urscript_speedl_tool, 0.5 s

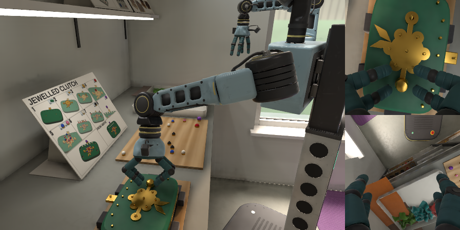R 362 149 1307, 0 100 0, -62 0 -78, 112, tips 19 -66 131, 19 66 131, -19 66 131, -19 -66 131. L -63 413 529, -2 94 -34, -100 0 5, 30, tips 19 23 109, 19 -23 109, -19 -24 109, -19 23 109. Base. Camera 476, 0 36 93, 100 0 0

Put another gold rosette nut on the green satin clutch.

speedl(in_tool([0.000, 0.000, 0.000, 0.00, 0.00, 0.00]), a=5) # right
rq_move(0) # right
set_thumb([0.000, 0.000, 0.000]) # right
set_index([0.000, 0.000, 0.000]) # right
set_middle([0.000, 0.000, 0.000]) # right
set_ring([0.000, 0.000, 0.000]) # right
speedl(in_tool([0.013, 0.000, -0.036, 0.00, 0.00, 0.00]), a=5) # left
rq_move(188) # left
set_thumb([0.000, 0.000, 0.000]) # left
set_index([0.000, 0.000, 0.000]) # left
set_middle([0.000, 0.000, 0.000]) # left
set_ring([0.000, 0.000, 0.000]) # left
set_base([0.000, 0.000, 0.000])
